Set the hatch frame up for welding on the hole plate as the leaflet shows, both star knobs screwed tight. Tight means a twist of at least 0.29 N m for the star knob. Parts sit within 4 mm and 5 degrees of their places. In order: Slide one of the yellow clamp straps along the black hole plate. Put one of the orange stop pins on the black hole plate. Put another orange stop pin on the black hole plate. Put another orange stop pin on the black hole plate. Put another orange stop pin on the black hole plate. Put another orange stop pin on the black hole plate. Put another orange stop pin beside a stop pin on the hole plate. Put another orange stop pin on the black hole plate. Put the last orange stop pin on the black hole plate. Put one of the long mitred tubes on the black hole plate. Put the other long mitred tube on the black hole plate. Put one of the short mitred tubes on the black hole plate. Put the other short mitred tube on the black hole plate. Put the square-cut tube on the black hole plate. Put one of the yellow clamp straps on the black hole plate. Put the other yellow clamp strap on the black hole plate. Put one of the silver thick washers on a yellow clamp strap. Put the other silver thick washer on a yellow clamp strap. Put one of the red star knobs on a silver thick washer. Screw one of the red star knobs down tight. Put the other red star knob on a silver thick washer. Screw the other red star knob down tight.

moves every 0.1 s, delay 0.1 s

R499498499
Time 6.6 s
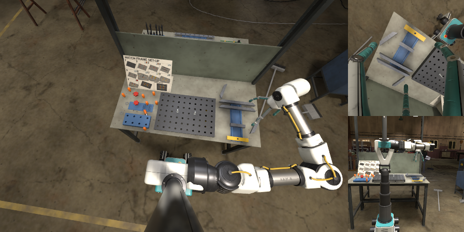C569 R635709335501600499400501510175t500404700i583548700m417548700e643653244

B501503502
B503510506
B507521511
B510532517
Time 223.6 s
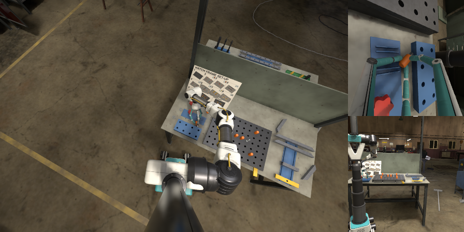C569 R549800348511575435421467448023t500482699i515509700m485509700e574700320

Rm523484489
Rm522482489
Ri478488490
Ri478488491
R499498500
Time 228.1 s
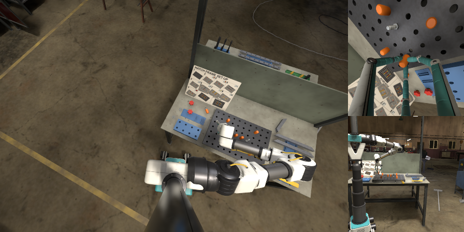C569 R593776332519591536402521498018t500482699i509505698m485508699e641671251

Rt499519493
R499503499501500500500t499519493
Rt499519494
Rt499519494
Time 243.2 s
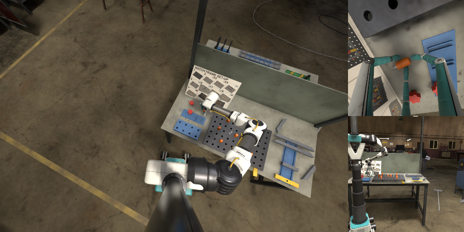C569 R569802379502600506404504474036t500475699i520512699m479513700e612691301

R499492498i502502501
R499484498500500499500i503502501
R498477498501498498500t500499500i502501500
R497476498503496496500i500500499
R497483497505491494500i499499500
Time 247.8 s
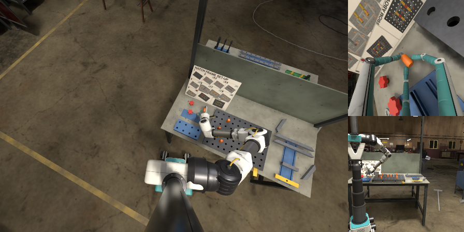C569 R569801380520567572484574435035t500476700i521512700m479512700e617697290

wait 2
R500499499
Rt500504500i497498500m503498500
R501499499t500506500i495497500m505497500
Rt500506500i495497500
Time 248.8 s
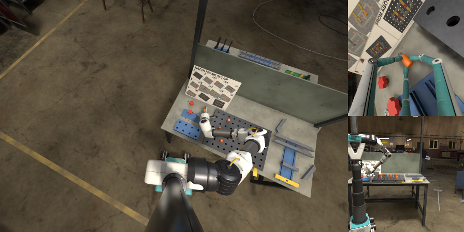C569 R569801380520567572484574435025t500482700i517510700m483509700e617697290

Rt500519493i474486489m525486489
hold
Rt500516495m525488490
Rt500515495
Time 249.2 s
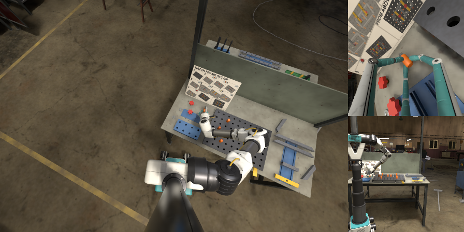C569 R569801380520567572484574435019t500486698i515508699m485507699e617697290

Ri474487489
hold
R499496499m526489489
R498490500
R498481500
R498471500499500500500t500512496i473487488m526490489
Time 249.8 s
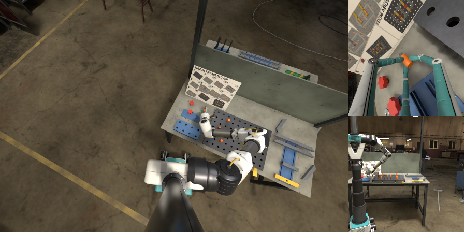C569 R569800379520567572484574435018t500488697i516508699m485508699e618697290

R499465498496500501500
R500463495491500502500i473488489m527490489
R500464492486500504500
R499465491483500504500t500510497i473489489e515461503
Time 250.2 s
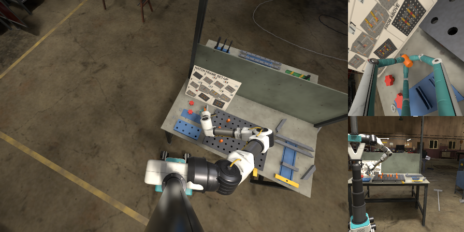C569 R569791379519570569483571432018t500489697i516508699m485508699e621691290

R498466490481500505500
R499465490480500505500
R500467490479500505500i472490489m527491489
R501469490479500505500
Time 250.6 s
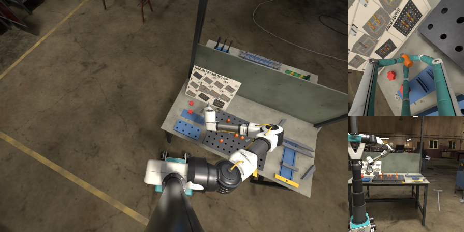C569 R569781375515583553479555419017t500489697i516509699m485508699e626679291

R502472489479500505500
R503474488478500505500t500509497i472490488m527492489
R504476487479500505500
R504478487480500505500
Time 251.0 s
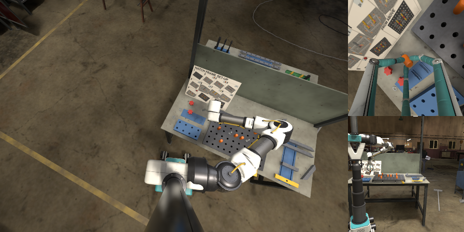C569 R570772370509595530477531408017t500490697i516509699m485509699e627666293

R503480488481500505500t500508498i471491488m527493489
R503481490483500504500
R502484492486500504500t500507498m528493489
R501486493488500503500
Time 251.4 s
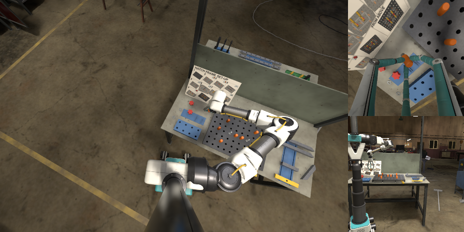C569 R571767365503599510476510404017t500490697i515509699m485509699e627660295

R501490494492500502500
R500494495495500501500t500506498
hold
R499497499i470491488m528493489
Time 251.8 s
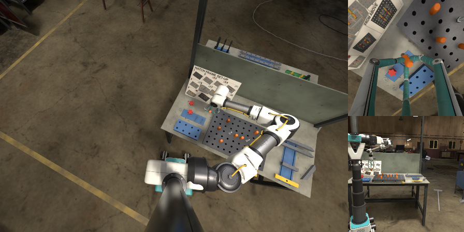C569 R572764363501600501476501403017t500490697i516509699m486509699e626658296

Rt500505499
hold
hold
Rm529494489 B499496500
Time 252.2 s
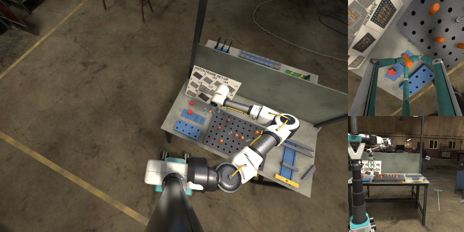C569 R572764363501600501475501403018t500489698i515509699m486509699e626658296

Ri470492487 B497488500
Rt500505499 B495479500
Rt500504499 B494470500
B492462500
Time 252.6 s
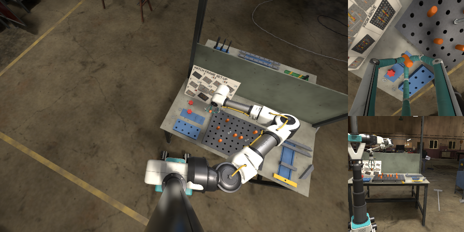C569 R574764363501600500475501403018t500489698i515509699m486509699e630658295

B490456499
B488451499
B487446500
B486442500
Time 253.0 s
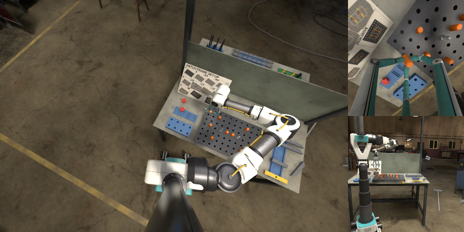C569 R574764362501600500475501403018t500489698i515509699m486509699e629658295

B486439499
B486436499
B485435500
B485436500
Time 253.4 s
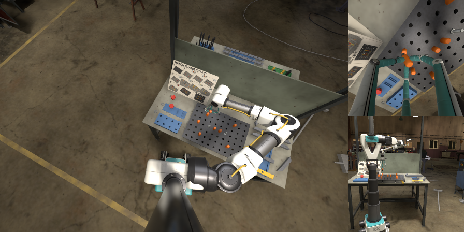C569 R574764363501600501475501403018t500489698i515509699m486509699e628658295

B486439499
B487442499
B487445499
B488450500
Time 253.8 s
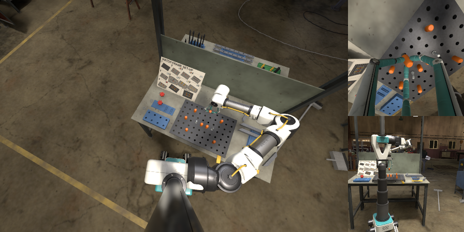C569 R572764363500600501475501403018t500489698i515509699m486509699e625658296

B490457500
B492464499
B493471499
B495479500
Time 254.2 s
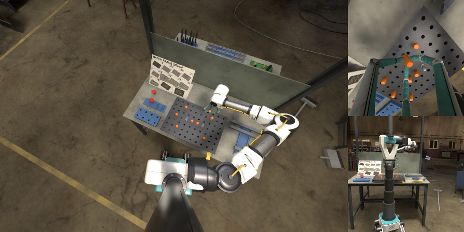C569 R570764363500600501475501403018t500489698i515509699m486509699e623658297

B497487500
hold
hold
hold
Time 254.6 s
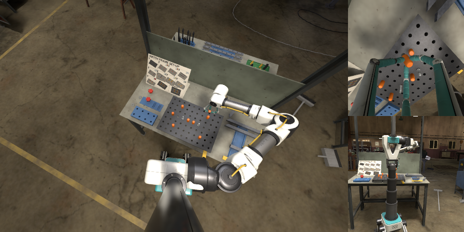C569 R569764363501600501475501403018t500489698i515509699m486509699e622658297

hold
hold
hold
R502499494498501501500
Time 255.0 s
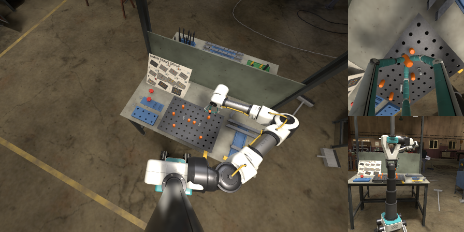C569 R571764363501600501476501403018t500489698i515509699m486509699e626658296

R502500489496503502500
R503502482492505503500
R504504476490506504500
R505506470487508505500i469493488
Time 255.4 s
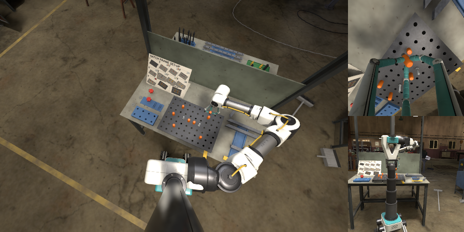C569 R573765359498600495472495404018t500489698i515509699m486509699e627659295

R506508464485509506500
R507509461483510507500
R507510461483509507500
R506511465485509506500
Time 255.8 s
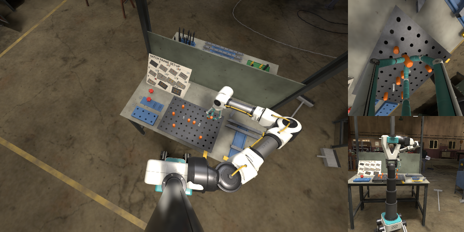C569 R574768347490597479464477410018t500489698i515510699m486509699e629660291

R506514469486508505500e503506494
R504517472489506504500
R503519476491505503500
R502519481494503502500
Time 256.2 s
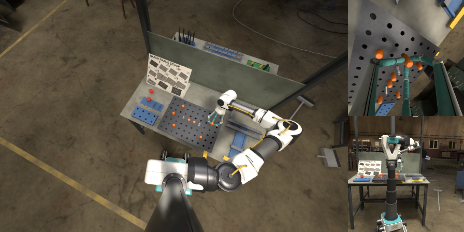C569 R576771337483593467458463417018t500489698i515510699m486509699e629662290

R501517485496502502500
R500514491498501501500
R499511494
R499506497499501500500
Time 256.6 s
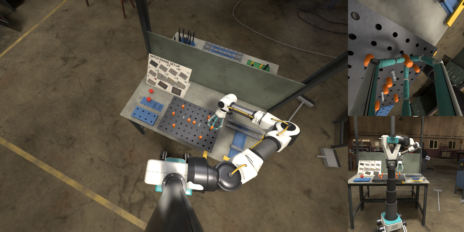C569 R576777332479590463457457420018t500489698i515510699m486509699e629665289

hold
hold
hold
hold
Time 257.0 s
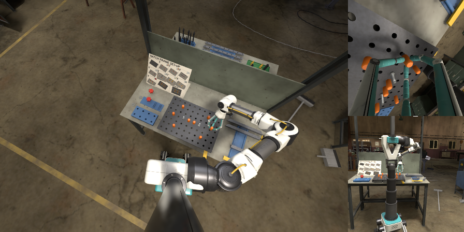C569 R576779331479590462456457421018t500489698i515510699m486509699e629666289

hold
hold
R498498499
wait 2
R498501500500500501500
R497504500
R498506500499500501500
R499506500499500501500
R500505500
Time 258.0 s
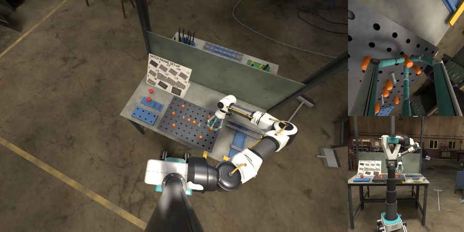C569 R576781332478590462457456421018t500489698i515510699m486509699e629667290

R499503500
hold
hold
R499499499
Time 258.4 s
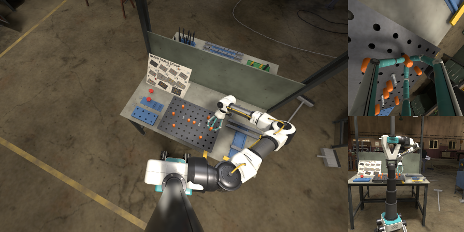C569 R576783332477589461457455422018t500489698i515510699m486509699e628668291

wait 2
R498498498501500499500
R497497496502500497500
R497497495502500497500
R498498496
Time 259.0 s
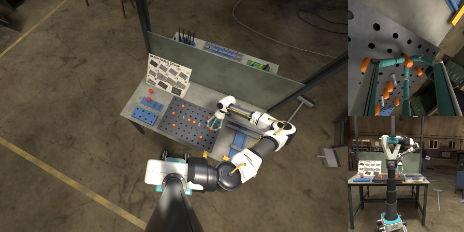C569 R575783331479590462456457421018t500489698i515510699m486509699e628668290

R499500498501500499500
R499501499e499498502
R499502499
R499502500
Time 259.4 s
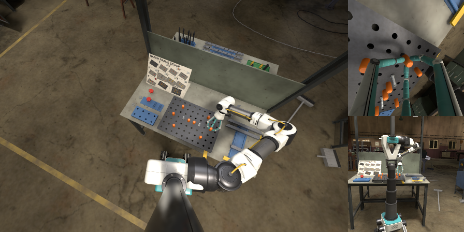C569 R575783331480591463456458421018t500489698i515510699m486509699e629667290

R499504499
R499504499
R499505498
R499504498
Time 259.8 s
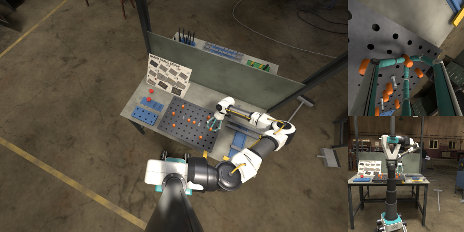C569 R575785331480591463456458421018t500489698i515510699m486509699e628668291

R499505498
R499504499
R499504499
R499504499
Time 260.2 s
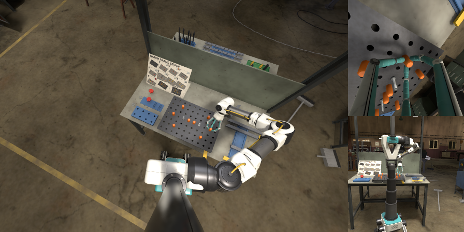C569 R575787331480591463456458421018t500489698i515510699m485509699e628669291

R499503498
R499503498
hold
R499502499
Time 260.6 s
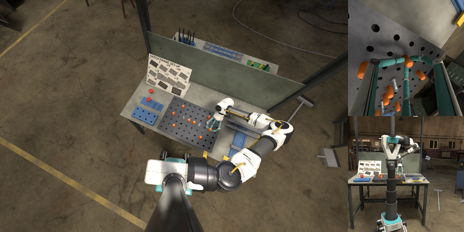C569 R575788331480591463456458421018t500489698i515510699m485509699e628669291

hold
hold
R499498498
hold
hold
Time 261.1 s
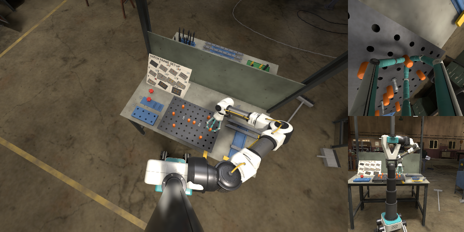C569 R576788331480591463456458421018t500489698i515510699m485509699e627670292

hold
hold
hold
R498500498t500502499i481495493m518496494
Rt500501500i497499499m503499499
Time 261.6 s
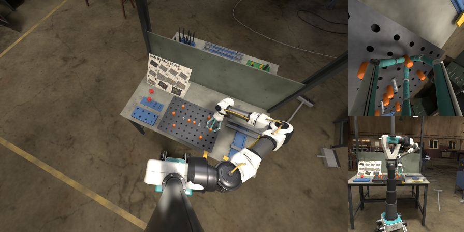C569 R576788331480591463456458421018t500489698i515510699m485509699e628669291

Rt500499500i501500500m499500500
Rt500498500i501501500m499501500
Rt500498500i501501500m499502500
Rt500498500i502502500m499502500
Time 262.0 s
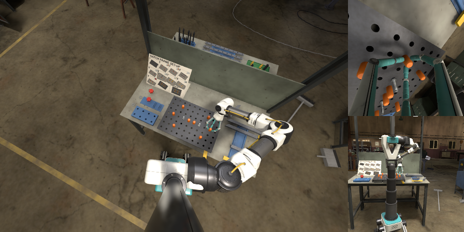C569 R575789331480591463456458421023t500487698i517511700m483510699e627670291

Rt500490501i506504500m494504500
R499498499t500486501i506503500m494503500
R499498499t500489501i503501500m496502500
Rt500496500m499500500
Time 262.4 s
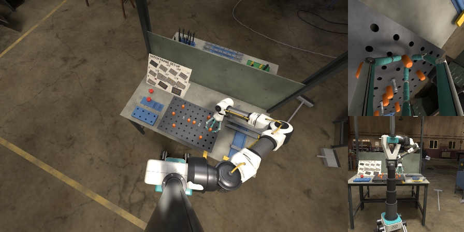C569 R575788331480591463456458421040t500474699i523514700m477514699e627670291

Rt500501500
Rt500501500
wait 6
R499492499
R499484499
R501472500
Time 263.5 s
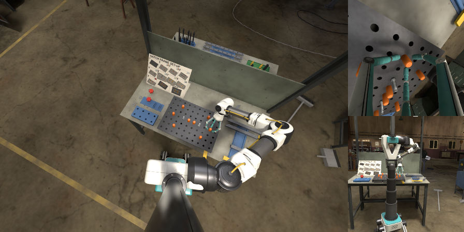C569 R575787331480591463456458421039t500474699i523513700m477513699e628669291

R505466500501500499500t500499500i501500500m499500500
R516466499503499498500
R528472498505499497500t500497500i503501500m498501500
R542481494508498496500i502501500
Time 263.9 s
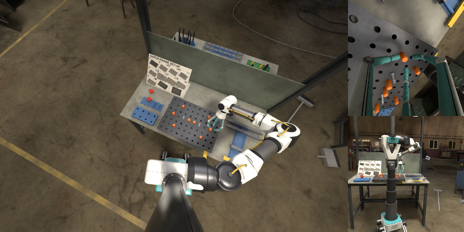C569 R579778331481592465456460420041t500473699i523513700m477513699e631665287

R552489492510498495500t500497500i502502500m498502500e520488458
R558495491511498494500t500498500i502501500m498501500
R559499491511498494500t500497500i502502500m497502500
R559500492511498494500i503501500
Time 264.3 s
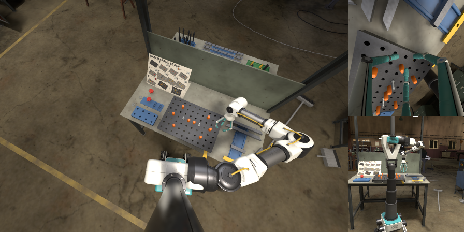C569 R596775330487596475456472415047t500470699i526515700m474515699e637661275

R560501491511498494500t500497500i502501500m497501500
R561501491511498494500t500497500i503501500m497501500
R562502491511498494500m498501500
R561503493510498494500
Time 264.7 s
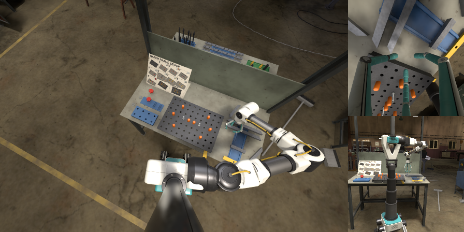C569 R619776328494599488456487411055t500466699i529517700m470517699e641660258

R559504494509498495500i501501500
R556505495507499496500
R551507495506499496500
R542511495505499497500
